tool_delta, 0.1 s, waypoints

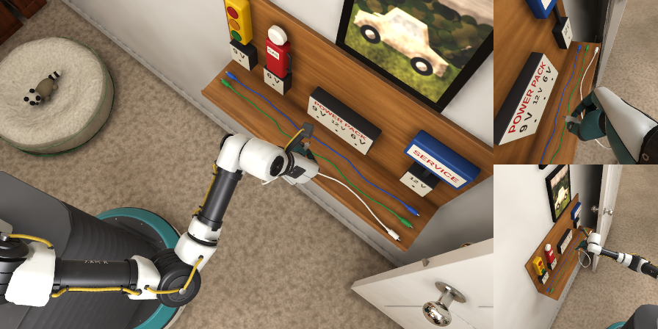R 71 979 364, 8 70 71, 67 49 -56, 2, tips 16 34 125, 16 58 126, 7 44 66, -10 42 59, -22 41 54. Base. Camera 1105, -7 95 32, 100 7 0

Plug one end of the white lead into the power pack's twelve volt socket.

R539536532496503506498t501512496i502488495m500500497r500501497l501500499 B500500500
